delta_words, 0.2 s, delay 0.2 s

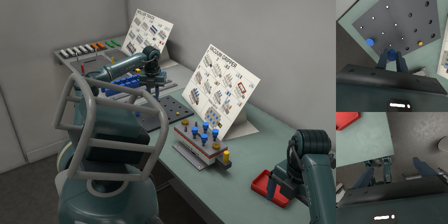R 296 621 512, 0 100 0, 57 0 -82, 110. L -69 708 1210, 1 100 0, 99 -1 -16, 23. Base. Camera 821, 0 54 84, 100 1 0

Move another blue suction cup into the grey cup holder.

R right 0 L left 32 down 48 away 33 tipaway 0 close 10 B500500500
